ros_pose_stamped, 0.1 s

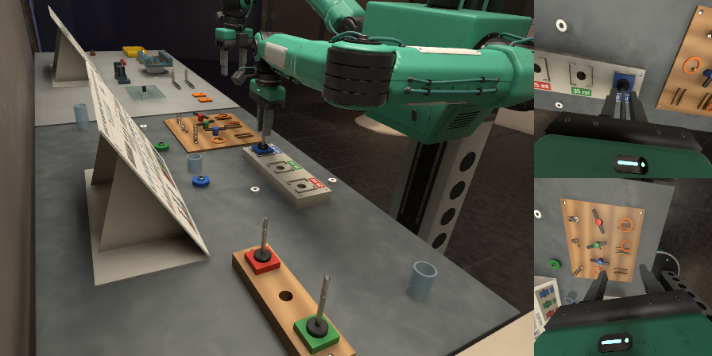R 403 -421 185, 0 0 -100, -96 -28 0, 60. L 426 -161 91, 1 0 -100, 0 -100 0, 23. Base. Camera 888 659 453, -45 -76 -48, -88 47 7
right_pose: {position: {x: 0.4032, y: -0.4212, z: 0.1853}, orientation: {x: -0.801, y: 0.599, z: 0.000, w: 0.002}}
right_gripper: {position: 0.0601}
left_pose: {position: {x: 0.4260, y: -0.1608, z: 0.0905}, orientation: {x: -1.000, y: 0.002, z: -0.004, w: 0.001}}
left_gripper: {position: 0.0232}
base: {forward: 0.0000, left: 0.0000, turn_left: 0.000}

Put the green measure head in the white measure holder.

right_pose: {position: {x: 0.4032, y: -0.4213, z: 0.1852}, orientation: {x: -0.801, y: 0.599, z: 0.000, w: 0.001}}
left_pose: {position: {x: 0.4252, y: -0.1606, z: 0.0996}, orientation: {x: -1.000, y: 0.002, z: 0.000, w: 0.000}}
base: {forward: 0.0001, left: 0.0000, turn_left: 0.000}
